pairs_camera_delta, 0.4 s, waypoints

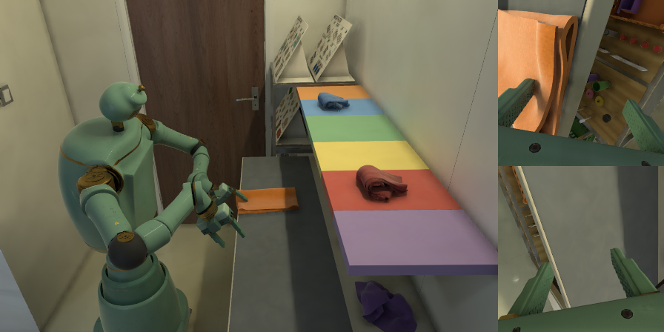R -57 240 1211, 55 73 40, 83 -48 -29, 70. L -54 183 1595, 76 55 35, -65 68 34, 108. Base. Camera 1767, -3 -87 -49

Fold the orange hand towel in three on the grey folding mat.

R: position x=+0 y=+0 z=+0 | L: position x=-28 y=+6 z=+1 rotation rx=+0.4 ry=+3.6 rz=-6.3 grip=-1 | base forward=+0 left=+0 turn_left=+0.0
